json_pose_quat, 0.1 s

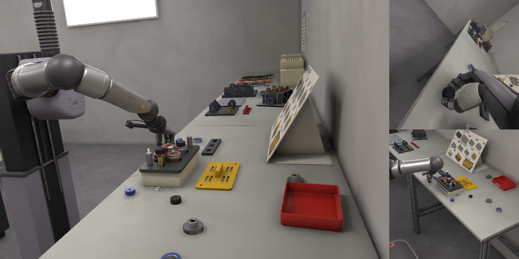R 429 32 12, -1 0 -100, 21 98 0, 23, tips 13 20 105, 20 56 106, 5 56 105, -8 36 47. Base. Camera 845 -1004 380, -27 93 -25, 96 26 -8
{"arm": {"position": [0.429, 0.032, 0.012], "rotation": [0.003, -0.105, -0.994, 0.000], "gripper": 0.023, "thumb": [0.013, 0.020, 0.105], "index": [0.020, 0.056, 0.106], "middle": [0.005, 0.056, 0.105], "ring": [-0.008, 0.036, 0.047]}, "base": [0.000, 0.000, 0.000]}

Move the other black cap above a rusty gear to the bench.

{"arm": {"position": [0.430, 0.030, 0.021], "rotation": [0.002, -0.103, -0.995, 0.001], "gripper": 0.029, "thumb": [0.013, 0.017, 0.104], "index": [0.020, 0.060, 0.105], "middle": [0.005, 0.059, 0.105]}}
